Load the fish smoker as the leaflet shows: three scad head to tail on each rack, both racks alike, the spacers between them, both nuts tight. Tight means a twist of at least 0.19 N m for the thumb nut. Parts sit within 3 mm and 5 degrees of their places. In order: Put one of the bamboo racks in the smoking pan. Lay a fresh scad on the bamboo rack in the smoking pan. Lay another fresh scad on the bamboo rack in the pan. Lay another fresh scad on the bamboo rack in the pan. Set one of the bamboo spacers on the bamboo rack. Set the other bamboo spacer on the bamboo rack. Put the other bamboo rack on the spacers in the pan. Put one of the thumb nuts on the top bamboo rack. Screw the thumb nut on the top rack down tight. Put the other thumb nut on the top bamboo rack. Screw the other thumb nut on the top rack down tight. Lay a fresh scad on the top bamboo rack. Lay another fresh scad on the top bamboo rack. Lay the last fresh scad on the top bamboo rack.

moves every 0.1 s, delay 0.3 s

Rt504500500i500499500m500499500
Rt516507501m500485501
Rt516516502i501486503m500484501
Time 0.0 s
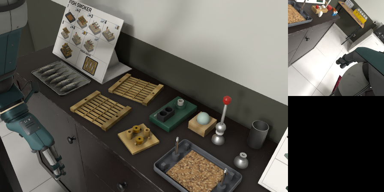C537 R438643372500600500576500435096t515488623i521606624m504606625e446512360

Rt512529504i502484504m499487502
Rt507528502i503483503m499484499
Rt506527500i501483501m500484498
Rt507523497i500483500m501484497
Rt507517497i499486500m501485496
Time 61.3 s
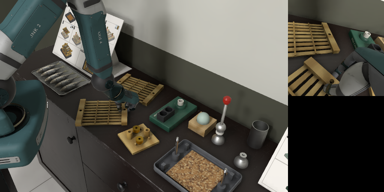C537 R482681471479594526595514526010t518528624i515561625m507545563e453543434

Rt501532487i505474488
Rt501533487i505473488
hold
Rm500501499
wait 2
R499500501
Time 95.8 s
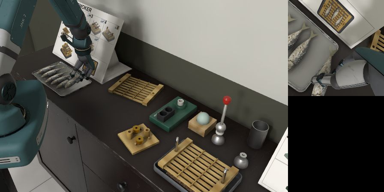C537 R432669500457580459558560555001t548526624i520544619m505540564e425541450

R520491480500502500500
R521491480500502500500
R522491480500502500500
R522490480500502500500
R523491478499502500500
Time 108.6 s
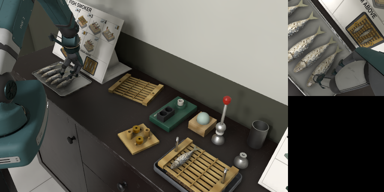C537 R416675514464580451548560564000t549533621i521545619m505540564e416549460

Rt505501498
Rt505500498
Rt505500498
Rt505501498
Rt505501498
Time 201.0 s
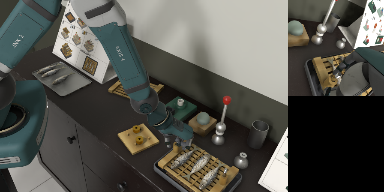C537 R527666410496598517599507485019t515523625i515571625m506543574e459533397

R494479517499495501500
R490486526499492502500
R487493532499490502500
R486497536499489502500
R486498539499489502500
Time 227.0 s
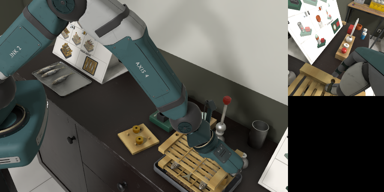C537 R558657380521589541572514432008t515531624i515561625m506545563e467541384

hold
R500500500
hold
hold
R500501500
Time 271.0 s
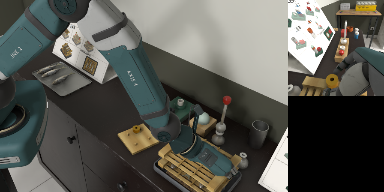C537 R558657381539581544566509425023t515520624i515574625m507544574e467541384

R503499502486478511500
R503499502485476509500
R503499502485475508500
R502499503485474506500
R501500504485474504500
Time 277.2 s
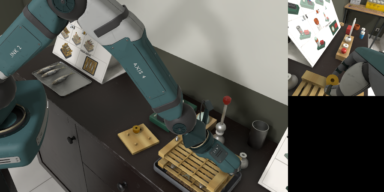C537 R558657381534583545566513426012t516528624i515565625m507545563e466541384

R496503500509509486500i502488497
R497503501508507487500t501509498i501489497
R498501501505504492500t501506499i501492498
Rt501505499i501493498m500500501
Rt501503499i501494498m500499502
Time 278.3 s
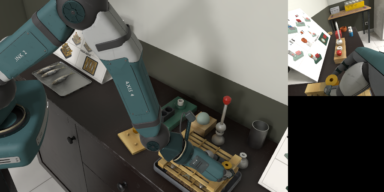C537 R557657381564558549552513416014t515527624i515566626m507544565e470545383

Rt500494500i500508499m499499504
Ri500506499m500500506
Ri500503500m500500506
R501499500499500501500m500500506
R501499500496497506500m499499505
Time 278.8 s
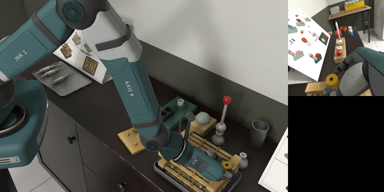C537 R557657381564559549552513416023t515521624i515574625m506544567e470545384

R502498500492493512500i500499500
R503497500490490514500m500500502
R503497500489489515500
R503497501488487515500
R504497501488485515500
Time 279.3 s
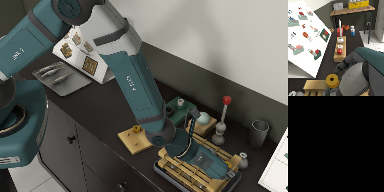C537 R558657381550572548558513420024t515520624i515574625m506543573e468542384

R504498501487483514500
R503498502487481512500
R503498502487479511500
R503498502486478509500
R503499502486477508500
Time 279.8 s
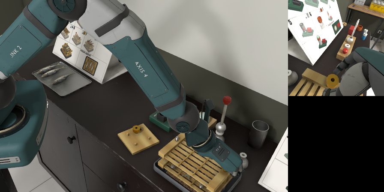C537 R558657381516591538577513437024t515520624i515574625m506543574e467541384

R502500502486476507500
R502500503486475505500
R501499503487475503500
R501499504487475502500
R500500504486474501500
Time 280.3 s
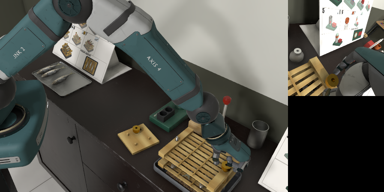C537 R558657382490599513596513474024t515520624i515574625m506543574e469543386

R499500504486474500500
R499500503486475499500
R499500503486476497500
R498500503486477496500
R498500503486478495500
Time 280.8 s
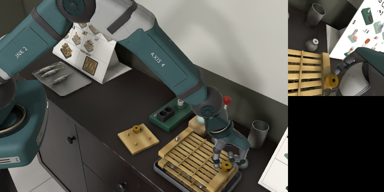C537 R558657382491598481597513518024t515520624i515574625m506543574e469543388

R498502503486479494500
R497502502486481493500
R497501502486482491500
R497501502486483490500
R497502502487485490500
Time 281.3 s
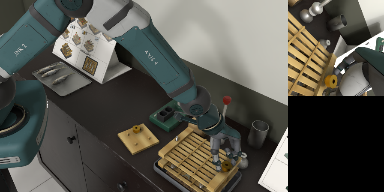C537 R558657382514589456584513553024t515520624i515574625m506543574e467541390

R497502501488488489500
R497502500489490490500
R498502500493494494500
R499501500
hold
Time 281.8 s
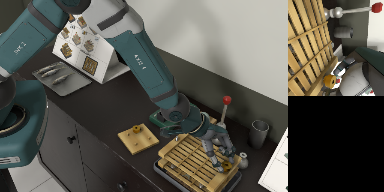C537 R558657383543571444569513571024t515520624i515574625m506543574e467540391

hold
Rt500505500i500496500
hold
Ri500496500
Rt500504500i500495500
Rt500503500
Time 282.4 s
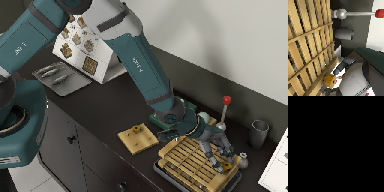C537 R557657383546569444569513572019t515523624i515571625m506543574e467541391

Rt500503500i500495500
Rt500499500i500499500
Rt500505499i501494499m500500499
Rt501511497i502488497m500500497
Rt501515496i502485495
R500500500503502502500m500500497
R501499500507506506500t501515496i502485495m500500497
R502498499510510510500m500500497
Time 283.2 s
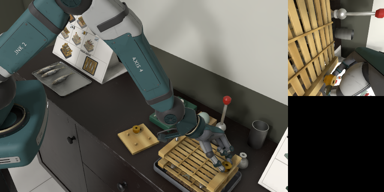C537 R557657383546569444569513572012t516528624i516566625m507543572e467541391

R502498499512512511500i502486496m500500497
R503498499512513510500m500500497
R503498499513515509500
R503499499513517508500m500500497
R503499498513518508500
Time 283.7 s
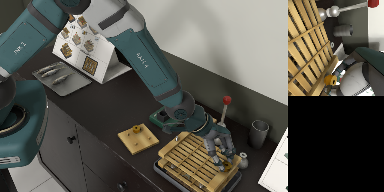C537 R558657383526583450577513562011t515528624i515565625m507544568e467541390

R502499497513519507500
R502499497513520505500m500501498
R502499497513522504500
R501499497513522503500
R501499497513523502500
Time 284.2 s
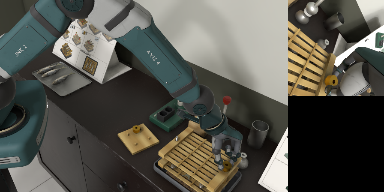C537 R558657382499595469592513536011t515528624i515565625m507544564e469543388

R500499496513523501500
R500500496513524500500
R499500496513524499500
R499500496512524498500
R498500497512523496500
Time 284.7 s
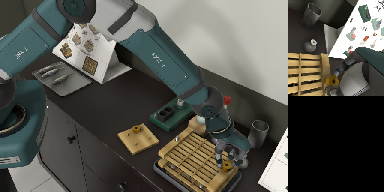C537 R558657382487599497599513497012t514528624i515565625m507545563e469544386

R497500497512523495500
R497501497513523495500
R497501497513522493500
R496501497512521492500
R496501498512520491500
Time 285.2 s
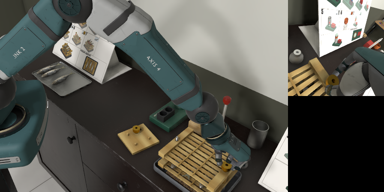C537 R558657382498597525589513456012t514528624i515565625m507545563e468542385

R496502499512518489500
R496502499512517488500
R496502499512515488500
R496502500511513487500
R496502500511512486500
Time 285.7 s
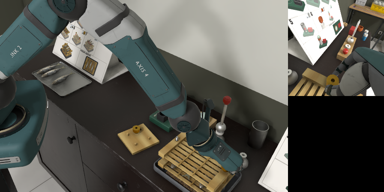C537 R558657381528586543569513429012t515528624i515565625m507545563e466541384

R496503500510510486500
R496503500509508486500
R497502500507506489500
hold
hold
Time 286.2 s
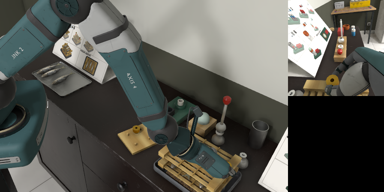C537 R558657381558565549555513417012t515528624i515565625m507545563e469544384

R499501501500500500500t503515496
hold
hold
Rt501507498i501493498
Rt499500500i500499500
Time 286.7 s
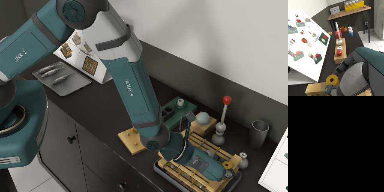C537 R558657381565558549552513416012t515528624i515565625m507545563e471545383

Rt500498500i500502500
Rt500496500i500504500
Rt500493500i500506500m500499503
Ri500506500m500500506
Ri500504500m500500506
Ri500501500m500500506
R501499500498498503500m499500505
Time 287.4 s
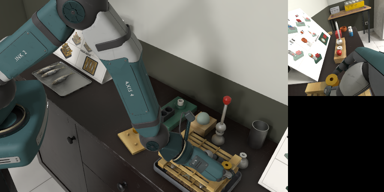C537 R557657381564558549552513416020t515523624i515571625m507544564e471545384

R502500500494495509500m499499505
R502499500491492514500
R503498500489489515500
R504497500488487515500
R504498500488486515500
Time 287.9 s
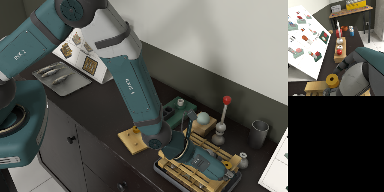C537 R557658381556567549556513418023t515520624i515574625m506543573e469543384

R504497501488484514500
R503497501487482513500
R503498501487480511500
R503499502487479510500
R503499503487477509500
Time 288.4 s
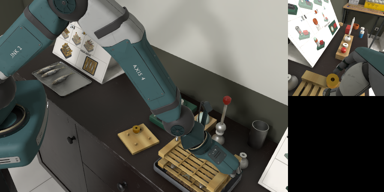C537 R558657381522588541572513432023t515520624i515574625m506543574e467541384

R502499503486476507500
R502499503487476505500
R501499503487475504500
R501500503486474503500
R501500503486474502500
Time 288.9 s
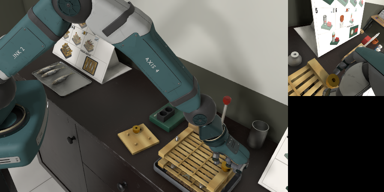C537 R558657382494598519593513465023t515520624i515574625m506543574e469543385

R500500504487475501500
R500500504487475499500
R499500503486476498500
R498501503486476497500
R498501503486477495500
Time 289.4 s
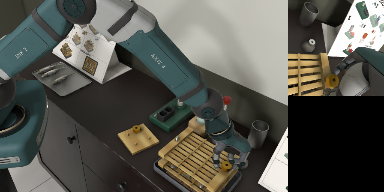C537 R558657382488599488599513509023t515520624i515574625m506543574e470544387

R497500503486478494500
R497501502486480493500
R497502502486481492500
R497502502486483491500
R497501502487485490500
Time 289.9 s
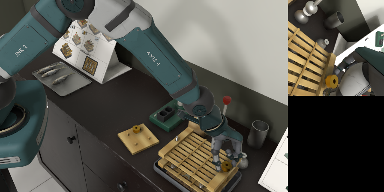C537 R558657382509591460587513548023t515520624i515574625m506543574e468541389

R497502501487486489500
R497502501488488489500
R498502501491492492500
R499501500496497496500
hold
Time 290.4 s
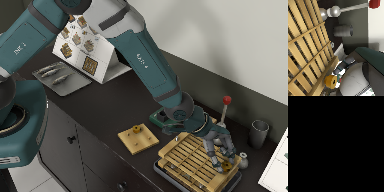C537 R558658383539574446571513569023t515520624i515574625m506543574e467541391

R500500499500500500500
hold
Rt500504500i500495500
hold
Rt500504500
Rt500503500i500495500
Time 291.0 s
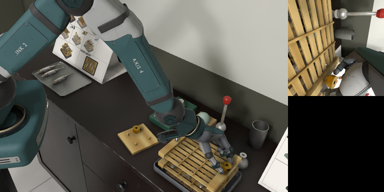C537 R557658383546569444569513572023t515520624i515574625m506543574e467541391

Rt500503500i500495500
Rt500503500
Rt500503500i500499500
Rt500501500i500497499
Rt500507498i501491497m500501498
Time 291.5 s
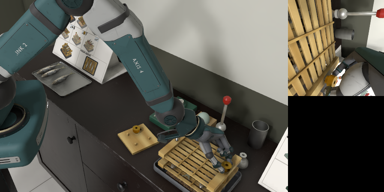C537 R557658383546569444569513572014t515526624i515567626m506543574e467541391

Rt501513497i502485496m501500497
R501500500502502502500t501514496i502484495
R501499500507506507500t501514496i502485496m500500497
R502498499510510510500m500500497
R502498499512512510500m500500497
R502498499512514510500m500500497
R503498498513515510500
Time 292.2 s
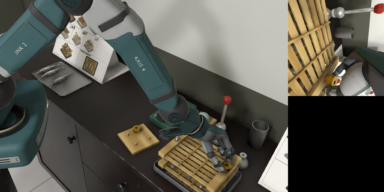C537 R558658383535577447573513567012t515528624i515565625m506543570e467541390

R503498498513516508500m500500497
R502499498513518507500
R502499498513519507500m500500497
R502499497513520506500
R502499497513522504500
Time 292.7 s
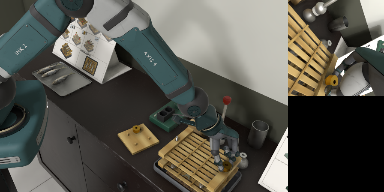C537 R558657383506592462588513545012t515528624i515565625m507543566e468542389

R501499497513522503500m500501499
R501499497513523502500
R500500497513523501500
R500499497513524500500
R499499496513524499500
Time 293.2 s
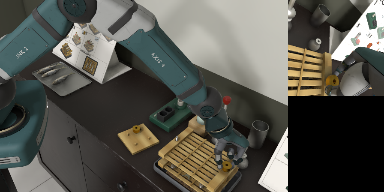C537 R558657382488599488599513509012t514528624i515565625m507544563e470544387

R498500496512523498500
R498500497512523496500
R497500497513523495500
R497500496513523495500t504513497m500501499
R497500497513522493500
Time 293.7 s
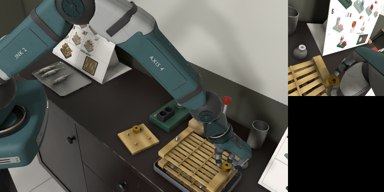C537 R559657382493598517594513468012t514528624i515565625m507544563e469543385

R496501498512521492500
R495501498512520491500
R496501499512518489500
R496501499512517488500
R495502499512515487500
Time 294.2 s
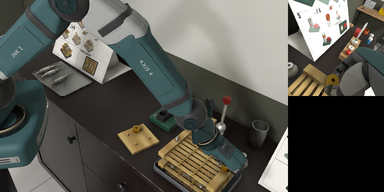C537 R558657381518590539575513435012t515528624i515565625m507545562e467541384

R496502500511513487500
R496502500511512486500
R496502500510510486500
R497503500509508486500
R497502500507506489500
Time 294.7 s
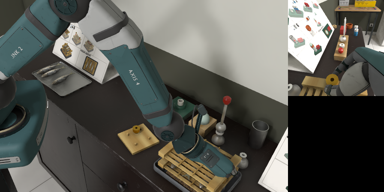C537 R558657381550572548558513419012t515528624i515565625m507545562e468542384

hold
hold
hold
Rt501507498i501492498
Rt500499500i500499500
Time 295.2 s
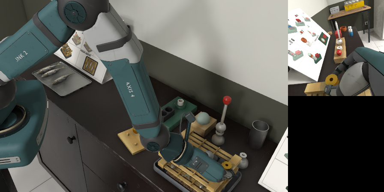C537 R558658381564558549552513416013t516528624i516565625m507545562e471546383

Rt500498500i500502500
Rt500496500i500504500
Rt500494500i500507500m500499503
Ri500507500m500498507
Ri500504500m500498508
Rm500499507
R501499500498498503500m500500505
R502498501494495509500
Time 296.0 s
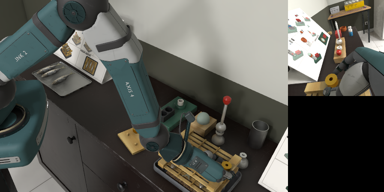C537 R557658381564559549552513416022t515521624i515573626m507544567e471545383

R502498501491492513500m500500502
R502498501489489515500
R503497500488487515500
R504497500488486515500
R504497501488484514500
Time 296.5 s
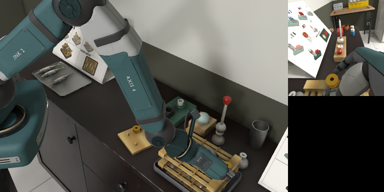C537 R557658381551572548558513420023t515520624i515574625m507543573e468542384

R504498501487482513500
R503498501487480512500
R503499502487479510500
R503499503487477508500
R503499503486476507500
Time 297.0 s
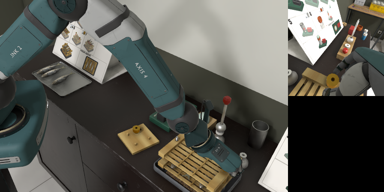C537 R558657381515591538577513437023t515520624i515574625m507543574e467541384

R502500503487476506500
R501500503487475505500
R501500503486474503500
R501500504486474501500
R500500504487475500500
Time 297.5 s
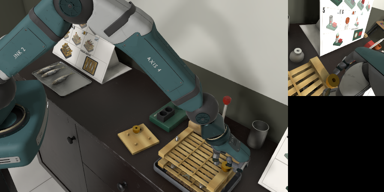C537 R558657382490599513595513473023t515520624i515574625m507543574e469544386

R499500503487475500500
R499500503486476498500
R498500503486476496500
R498500503486477496500
R498500503486478495500
